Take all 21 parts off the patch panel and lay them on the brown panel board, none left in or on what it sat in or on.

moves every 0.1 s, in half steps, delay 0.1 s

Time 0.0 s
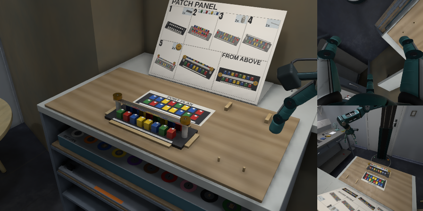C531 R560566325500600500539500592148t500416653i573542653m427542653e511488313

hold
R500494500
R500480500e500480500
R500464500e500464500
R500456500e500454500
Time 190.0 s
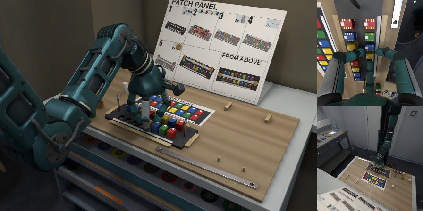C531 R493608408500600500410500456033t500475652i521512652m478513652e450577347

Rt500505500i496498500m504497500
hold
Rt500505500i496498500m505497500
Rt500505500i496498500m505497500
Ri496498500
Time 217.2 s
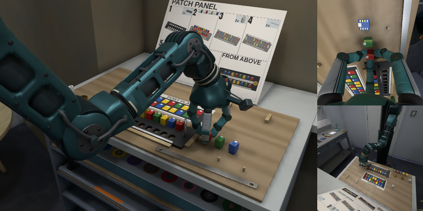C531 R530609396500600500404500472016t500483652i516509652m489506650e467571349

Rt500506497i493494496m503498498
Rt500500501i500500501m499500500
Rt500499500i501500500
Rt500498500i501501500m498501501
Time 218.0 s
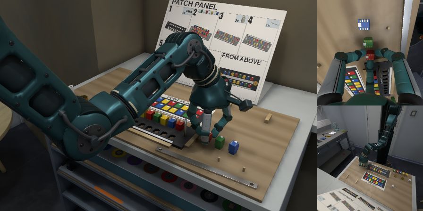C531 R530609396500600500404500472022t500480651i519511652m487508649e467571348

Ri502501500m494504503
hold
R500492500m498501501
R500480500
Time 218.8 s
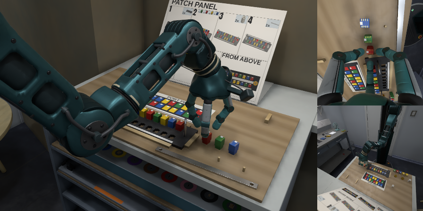C531 R530601396500600500404500471034t500475652i522513652m478512652e468570350

R427464550500494500500
R418482556500494502500
R414496557500492502500
R414500557498492500500
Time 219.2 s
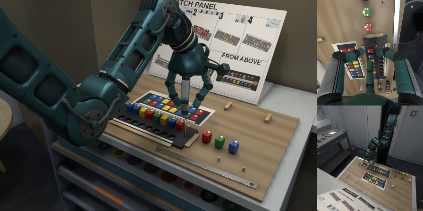C531 R516592406500600500406500467034t500475652i522513652m478513652e464569356

R414500559498494500500
R414500559500494502500
R416504558500492502500
R416510556500492500500
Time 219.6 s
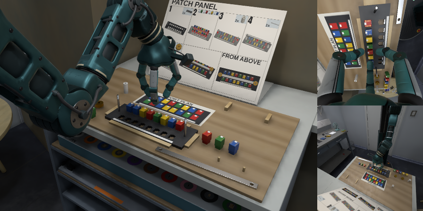C531 R497592419500600500407500462034t500475652i522513652m478513652e456569361

R425524550500494500500
R443546538500494500500
R464556524500494502500
R484556510
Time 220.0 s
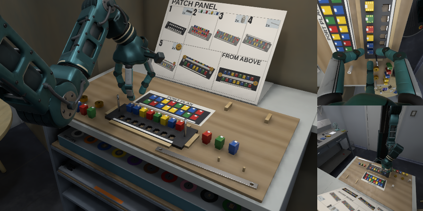C531 R481598429501600499410500457034t500475652i522513652m478513652e449568365

R496544503
R500530500
R500516500502500500500
hold
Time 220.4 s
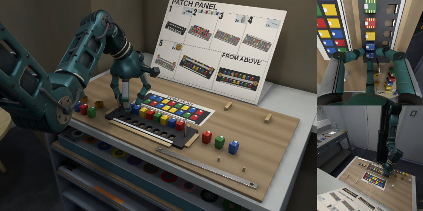C531 R479607431500600499410499456034t500475652i522513652m478513652e447570363

hold
R500500500
hold
Rt500505500i496498500m504498500
R502498498
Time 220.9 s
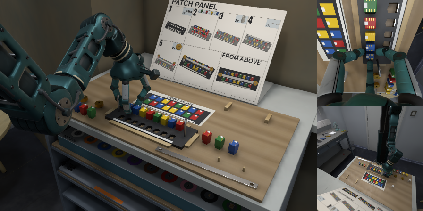C531 R479608431500600500410500456034t500475652i522513652m478513652e447570362

Rt500505500i496498500m504498500
R500498498t500505500i496498500m504498500
Ri496498500m504498500
Rt500505498i494497497m506497497
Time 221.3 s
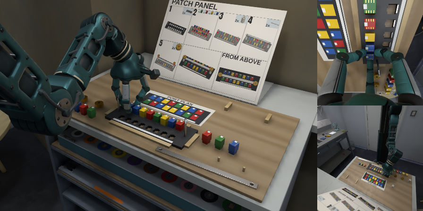C531 R479608430500600500410500456023t500481653i517510653m483510652e447570362

Rt500512493i485491491m514492491
Rt500513493m513492492
R505498497t500511494m508495495
R514498491t500515493i482490490m512493493
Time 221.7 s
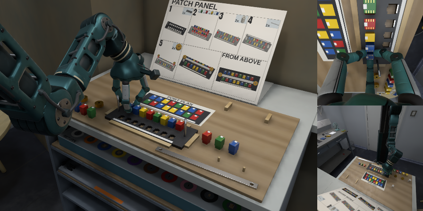C531 R479608430500600500410500456016t500482652i515509651m489506649e447570362

R518498488t500518490i478487486m517490489
R518498486t500521488i475485482m521488485
R509498492t500524486i472484479m522487484
R496498501t500526484i470482476m524486482
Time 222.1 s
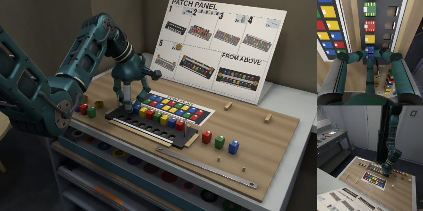C531 R480608430499600501410499456015t500483651i515509651m490506648e448571361

R493494504i469482475m525486481
R495488503t500526484i469481475m524486482
R498486500i469481475
hold
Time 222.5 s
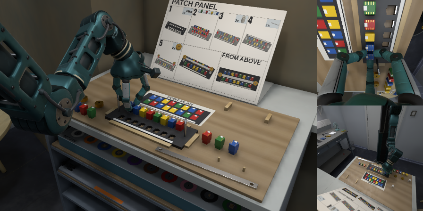C531 R480606430500600500410500456014t500483651i515509651m490506648e447570362

hold
R500500500t500527483i469481474
Ri469481474
R498492500t500522487i473483480m519488487
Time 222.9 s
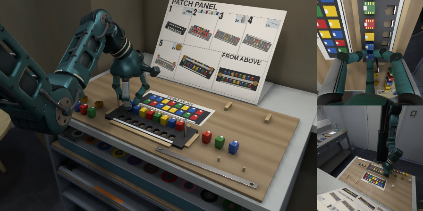C531 R479606430500600500410500456014t500483651i515509651m490506648e447570362

R500478500t500519489i477485484m515491490
R495460507t500517491i480486486m513492492
R488442519t500515492i482487488m511493494
R472444543t500514493i483488489m509494495
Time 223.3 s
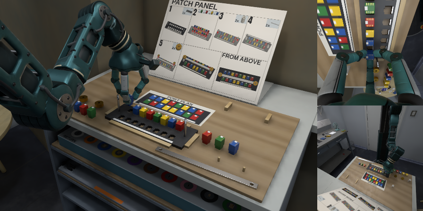C531 R478600431500600500410500456014t500483651i515509651m490506648e448569364

R456468564i485488490m509494495
R449504570t500513494i485489491m508494496
R457538560i486489491m508495496
R473558538t500512494i486489492m507495496
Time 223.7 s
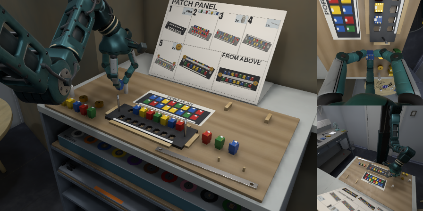C531 R470596444500600499410500456015t500482652i515509651m489506649e445562375

R489558517i487489492m507495496
R498548502i487489492m507495496
R500534498i487489492m507495496
R500520500i487489492m507495496
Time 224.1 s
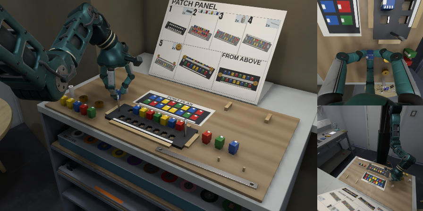C531 R467607448500600499410500456015t500482652i515509651m489506649e443561376

R500508500i487489492m507495496
Ri488489492m507495496
Ri488489492m507495496
Ri488489492m507495496
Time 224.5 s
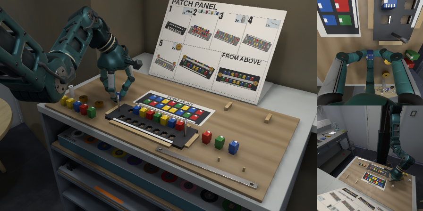C531 R467609448500600500410500456015t500482651i515509651m489506649e443561376

Rt500506497i494494496m503497498
Rt500499500i499500500m501500500
Ri501500500m499500500
Rt500499500i501501500m498501500
Rt500498500i501501500m498501500
Rt500497500i502501500m497502500
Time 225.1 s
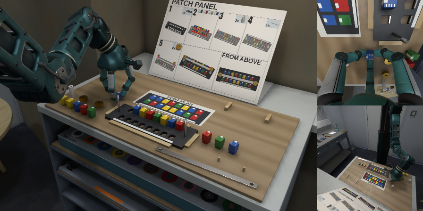C531 R467609448500600500410500456019t500480652i517510651m488507649e443561375

Rt500496500i503502500m497502500
Rt500498500m496502501
Rt500498501m495503502
Rt500499500m495503502
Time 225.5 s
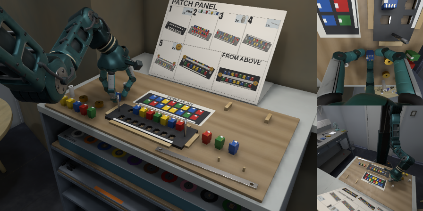C531 R467609448500600500410500456027t500476652i520512651m484509650e443561375

R500490500t500499500i501501501m496503502
R500474502t500499500
R505454495i501501501m498501501
R516434480
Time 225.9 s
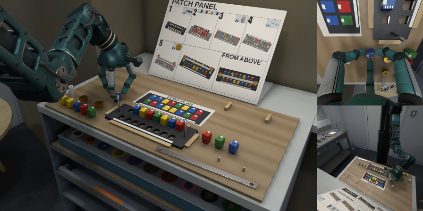C531 R467605448500600500410500456032t500475652i521512652m479512652e443561376

R534436458
R554460436
R563494421
R562522424
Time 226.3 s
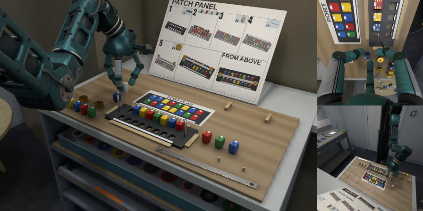C531 R476595437500600500410500456033t500475652i522513653m479512652e446564372

R547542443
R524556470
R508554490
R502538498
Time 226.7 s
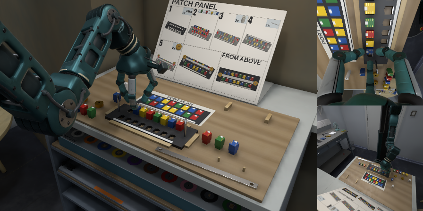C531 R484604427500600500410500456033t500475652i522513653m479512652e449570362

R500522500
hold
R500502500
hold
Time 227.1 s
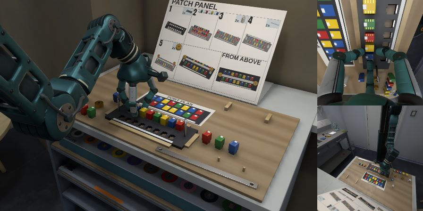C531 R484608427500600500410500456033t500475652i522513653m479512652e449571360

hold
Rt500504500i495497500m504498500
R500498502
Rt500505500i495497500m504498500
Rt500505500i495497500m504498500
Rt500504500i499499499m504498500
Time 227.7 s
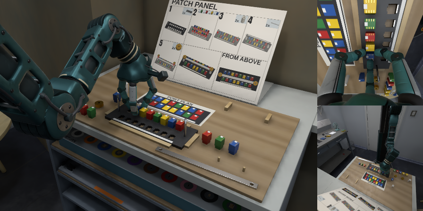C531 R484608427500600500410500456025t500479652i518510653m482510652e449571360

Rt500507497i488493494m510494495
Rt500515492i479488487m518489488
Rt500517491i476486485m519489487
R505498497t500515492i479488487m514492491
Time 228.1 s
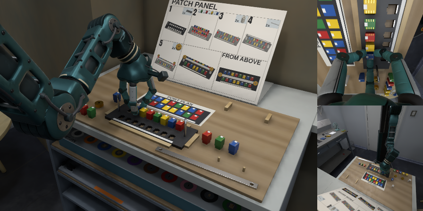C531 R484608427500600500410500456016t500482652i516509652m489506650e449571360

R514498491t500513493i480489488m512493493
R518498488t500514492i479488487m513492491
R520498488t500516491i477487485m517490489
R509500494t500519489i474485482m519489488
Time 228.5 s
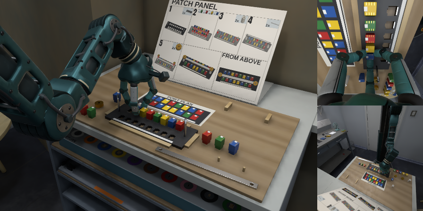C531 R485608427499600500410500456015t500482652i515509652m489506649e450571359

R496498503t500522487i471483478m522488485
R493494506i470482477m522487484
R495488503
R498488500t500517491i476485484m515491491
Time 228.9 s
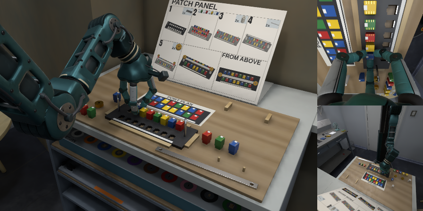C531 R485607427500600500410500456014t500483651i515509652m490506649e449571360

Rt500515492i478487486m513493493
R498498500
Ri479487486m513492492
R500500500500498500500
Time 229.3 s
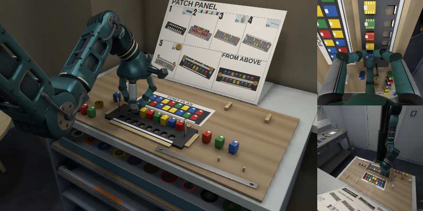C531 R484606427500600500410500456015t500482651i515509652m490506649e449571361

Ri479486486
R502500500500500500500
R500492500t500513493i482488488m510494494
R500478500t500511494i484489490m508496495
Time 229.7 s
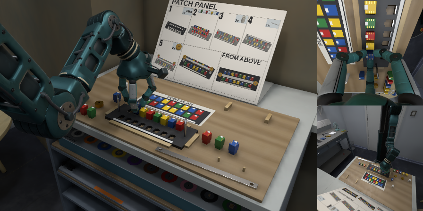C531 R484606427500600500410500455015t500482651i515509652m490506649e449571361

R493460508t500510495i486490491m506496496
R482444520i487490492m505497497
R461446539t500509496i488491493m504498498
R443464561t500508496i488491493
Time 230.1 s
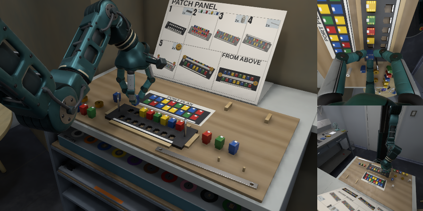C531 R483598429500600500410500456016t500482651i515509652m489506649e449569364

R432486573i489491494m504498499
R428500576i489491494m503498499
R434520567t500508497i490491494
R448542554i489491494m504497498
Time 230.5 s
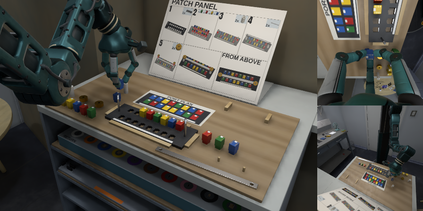C531 R469594444500600499410500456016t500482651i515509652m489507650e444561376

R465554536t500510496i487490492m506496497
R485556517t500511495i486489491m507496496
R497548505i485489491m508495496
R500534500i485489491m507496496
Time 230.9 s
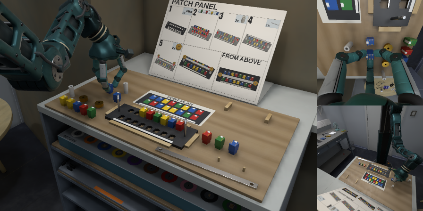C531 R461604452500600499410500456016t500482651i515509652m489506650e440558380

R500518498t500509496i488490493m504497498
Rt500507496i490491494m502499499
R500504498t500508496i490491493
Rt500509496i488490493m505497498
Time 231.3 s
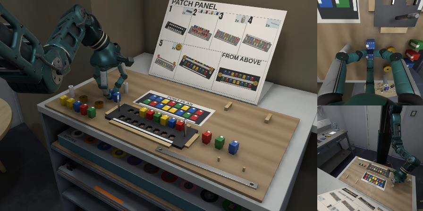C531 R461608452500600500410500456016t500482651i515509652m489506650e440558379

Rt500511495i487489492m507496496
Rt500505498i493494497m503498499
Rt500499500i500500501m499500500
Ri501500500m499501500
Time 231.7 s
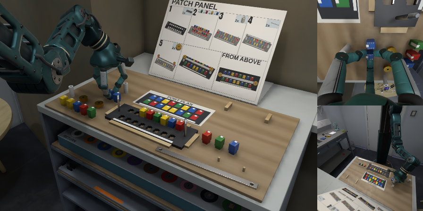C531 R461608452500600500410500456016t500482651i515509652m489506650e440558379

Rt500498500i501501500m498501500
Rt500498500i502501499m498501500
Rt500498500i502501500m497502501
Rt500497500i503502500
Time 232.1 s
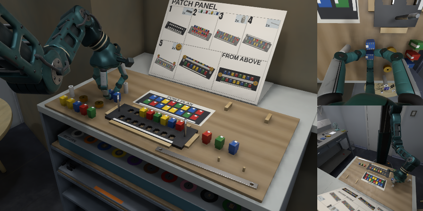C531 R461609452500600500410500456021t500479652i517510652m487507650e440559379

Rt500498500i503502500m495503501
Ri503502500m495503501
Rt500499500m495503501
R500490502t500499501m496502502
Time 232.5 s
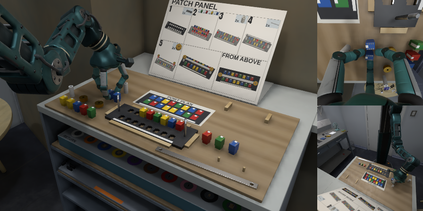C531 R461609452500600500410500456028t500476652i520512652m483510651e440559379

R500476500t500499501m497502501
R507454494
R521434481
R541436461
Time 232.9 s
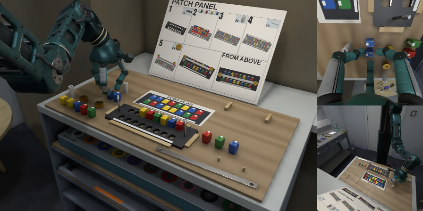C531 R461604452500600500410500456033t500475652i521512652m479512652e441558379

R563460438
R576482425
R581496420
R578510423
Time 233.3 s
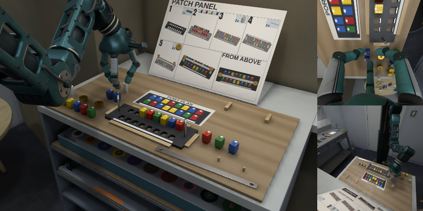C531 R473594440500600500410500456033t500475652i521512652m478513652e446563373

R569528430
R553544448
R529554472
R510552490
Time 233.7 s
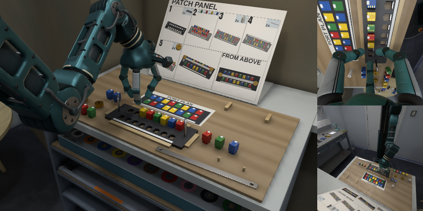C531 R488599425500600500410500455033t500475652i521512652m478513652e451570361

R502538500
R500522500
hold
hold
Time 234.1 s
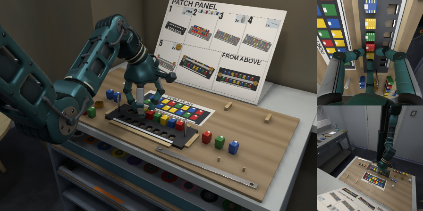C531 R489608424500600500410500455033t500475652i521512652m478513652e451572358

hold
Rt500505500i497498500m504498500
hold
Rt500505500i497498500m504498500
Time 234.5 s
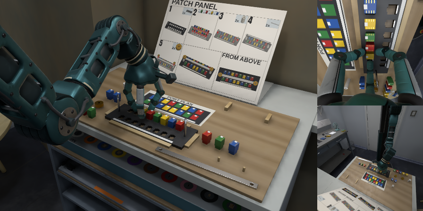C531 R489608424500600500410500456030t500478653i520512652m480512652e451572358

R500500500t500505500i497498500m504498500
Ri497498500m504498500
Rt500500499i496498500
Rt500506497i494497497m506497497
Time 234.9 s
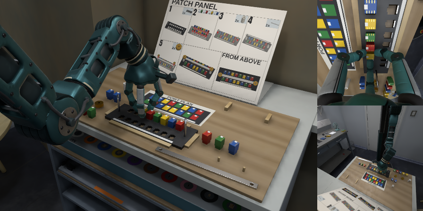C531 R489608424500600500410500456022t500481653i517510652m484509652e451572358

Rt500516492i483490490m516491490
Rt500518491i481489488m518490488
Rt500515493i485491491m512493493
R505498497t500516492i482490489m513492492
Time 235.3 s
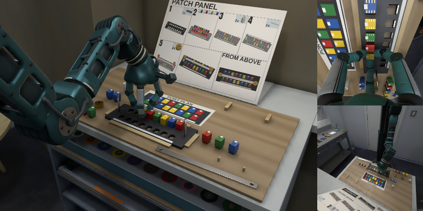C531 R489608424500600500410500456015t500483652i516509651m489506650e451572358

R514498491t500517492i481489489
R518498488t500518491i480488487m516491490
R518498486t500520489i477486485m519489487
R509500494t500522488i475485483m520488487
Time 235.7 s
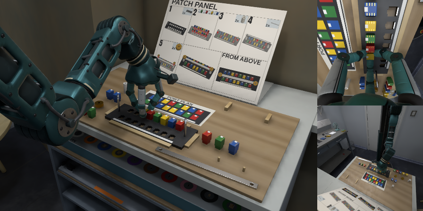C531 R490608423499600500411500455015t500483652i515509651m489506649e451572357

R496500503
R493494504i476485483m519489487
R495488503m518489488
R498488500t500521488i477485484m518489488
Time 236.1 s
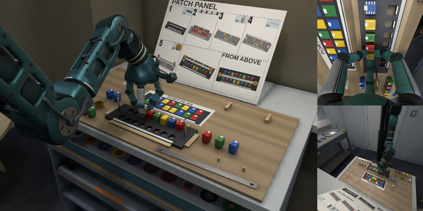C531 R490607424500600500410500456014t500483652i515509651m490506649e451572358

hold
Rt500521489i477485485m517490489
R498500500i477485484
Ri477485484
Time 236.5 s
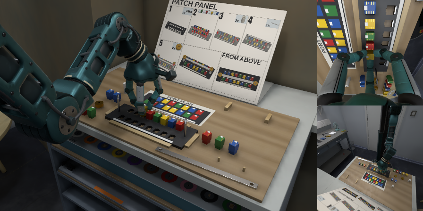C531 R489606424500600500410500456014t500483652i515509651m490506649e451571358

R500492500t500518491i480487487m514491491
R502478500t500517491i482488488m512492492
R491462508t500516492i483488489m511493493
R476450523t500515493i484489490m510493494
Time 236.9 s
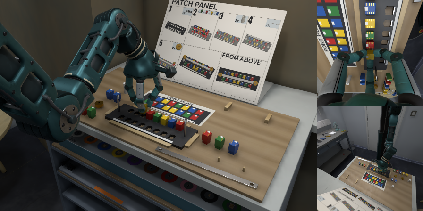C531 R489603424500600500410500456015t500483652i515509651m490506649e451571359

R456454542t500514493i485489491m509494495
R437472558i485489491m509494495
R424488569i486489491m509494495
R423496571i486489491m509494495
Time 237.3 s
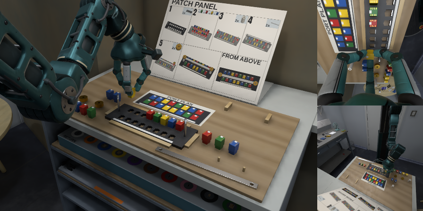C531 R479595434500600500410500456015t500483652i516509651m489506650e449567367

R423500571i486489491m508494495
R423504571i486489491m508494495
R429516564t500513494i486489492
R442534553i487489492
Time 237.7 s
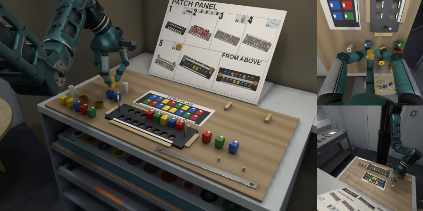C531 R462596449500600499410500456015t500483652i516509651m489506650e442559378

R459546537i487489492
R479552519i487489492m508494496
R495546505i487489492m508494496
R502532500i487489492m508494496
